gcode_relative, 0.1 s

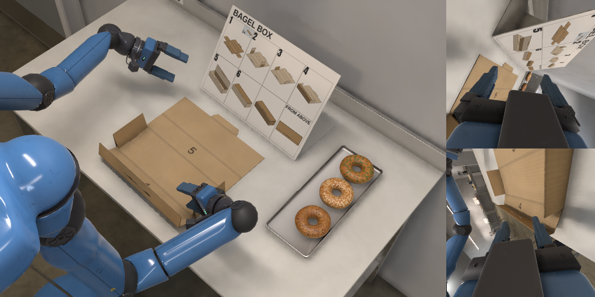R 437 -150 111, 1 85 -53, 0 -53 -85, 50. L 735 185 140, 50 -73 -47, 27 -39 88, 94. Base. Camera -57 -720 1356, 44 39 -81, 67 -74 0

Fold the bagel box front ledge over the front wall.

T2 G91 G1 X0.1 Y0.0 Z-8.2
